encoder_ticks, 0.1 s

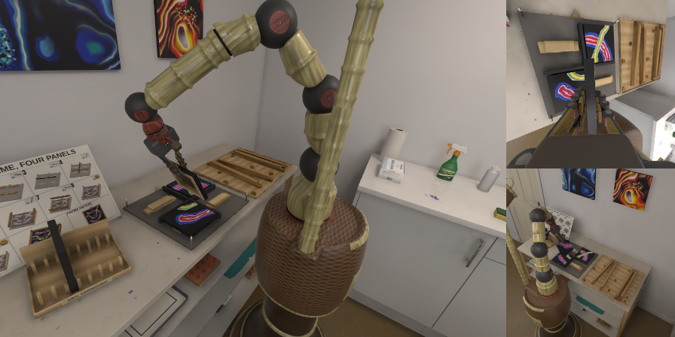R joints -37 10 25 95 -24 70 54, 472 196 1095, 0 -48 -88, -8 -87 48, 17. Torso joints 265. Base. Camera -115 752 1515, 42 -79 -45, -86 -51 10
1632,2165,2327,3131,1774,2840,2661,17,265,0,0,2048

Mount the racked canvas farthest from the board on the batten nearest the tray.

1662,2138,2356,3186,1721,2816,2663,9,265,0,0,2048
